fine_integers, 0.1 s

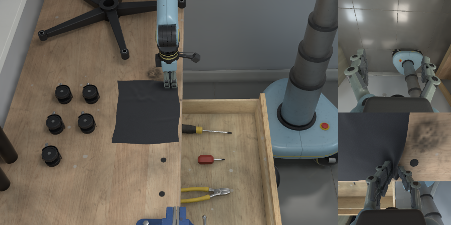R 322 -600 168, 1 -1 -100, -100 -2 -1, 15. L 614 242 289, 0 0 -100, 0 -100 0, 104. Camera 1361 -504 1362, -60 -7 -80, -3 100 -6
32225,-60018,16801,-22430,21972,-165,1454,61420,24155,28947,31415,-4,-7,10399

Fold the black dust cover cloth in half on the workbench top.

32466,-60034,16500,-22444,21989,25,692,61461,24078,28939,31419,-5,-7,10400
